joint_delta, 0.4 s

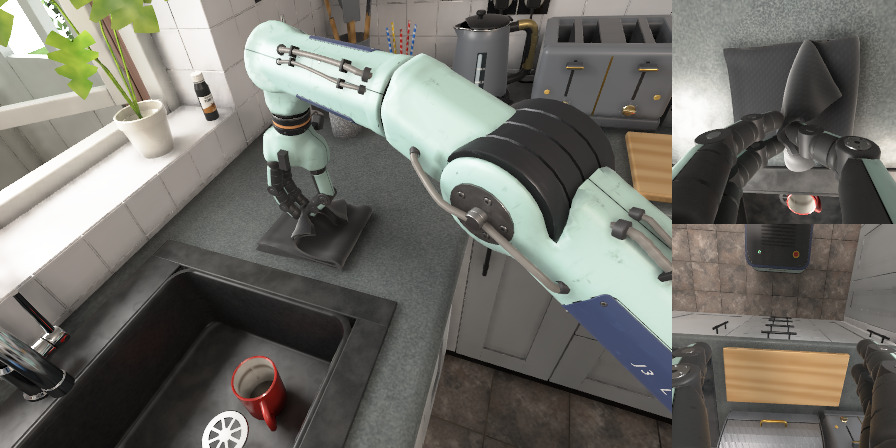R joints -45 41 -5 43 -67 140 -106, 528 65 1260, 0 0 -100, 0 100 0, 152, tips 0 -92 177, 15 90 178, -15 90 178. L joints 59 37 -2 37 -39 97 -1, 379 894 1003, 4 12 -99, -1 -99 -12, 1, tips 0 14 177, 15 -9 178, -15 -9 179. Torso joints 449. Camera -76 560 1449, 64 38 -67, 40 -91 -13

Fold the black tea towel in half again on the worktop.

R500500500500499501499500 L533546515475542407521499t500477490i500516493m500517492
